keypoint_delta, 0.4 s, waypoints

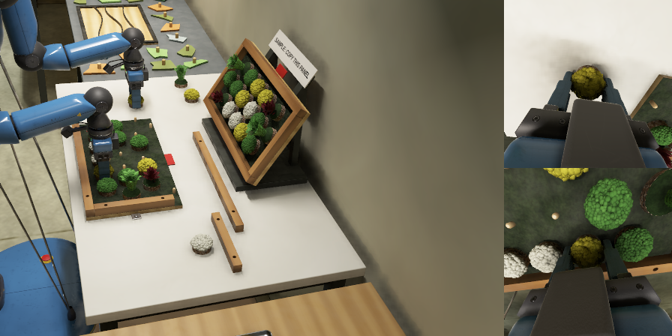R -342 995 1431, 0 100 0, 31 0 -95, 52. L -326 1007 1888, 0 100 0, 31 0 -95, 53. Base. Camera 1027, 4 55 83, 100 -8 0

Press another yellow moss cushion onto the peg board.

R501504500494500515502500485 L501480495494500513502500487 B500500500
